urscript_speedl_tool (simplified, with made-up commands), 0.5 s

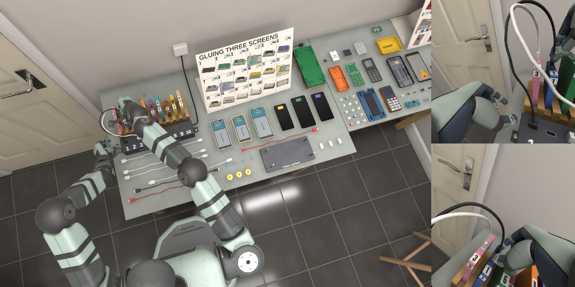R -354 1075 422, -39 92 -10, -30 -3 95, 1, tips 13 29 104, 13 48 105, 6 38 53, -8 36 47. L -402 1148 311, 30 79 54, 88 0 -48, 14, tips 13 -21 105, 13 -58 105, 5 -37 62, -8 -34 55. Base. Camera 1253, 2 96 26, 100 -2 0

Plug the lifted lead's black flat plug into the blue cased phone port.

right: speedl(in_tool([-0.002, 0.000, 0.005, 0.00, 0.00, 0.00]), a=5)
right: rq_move(255)
right: set_thumb([0.000, 0.000, 0.000])
right: set_index([0.000, 0.000, 0.000])
right: set_middle([0.000, 0.000, 0.000])
right: set_ring([0.000, 0.000, 0.000])
left: speedl(in_tool([0.000, 0.000, 0.000, 0.00, 0.00, 0.00]), a=5)
left: rq_move(212)
left: set_thumb([0.000, 0.000, 0.000])
left: set_index([0.000, 0.000, 0.000])
left: set_middle([0.000, 0.000, 0.000])
left: set_ring([0.000, 0.000, 0.000])
set_base([0.000, 0.000, 0.000])
